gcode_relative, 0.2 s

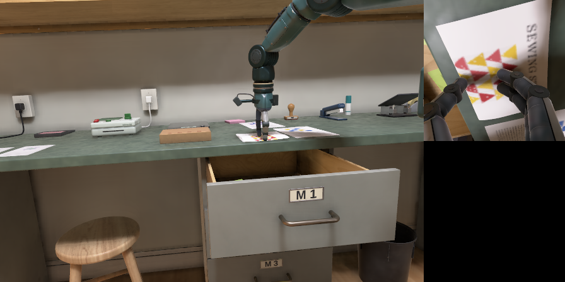R 562 311 203, 9 0 -100, 99 -12 9, 34, tips 0 -39 122, 10 10 123, -10 9 123. Camera -228 532 336, 98 -8 -18, -9 -99 -5

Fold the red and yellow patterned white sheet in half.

G91 G1 X0.2 Y0.2 Z-1.6 A-0.4 B-1.2 C-0.1 S38.1
M100 (thumb) 0.0 -1.2 0.9
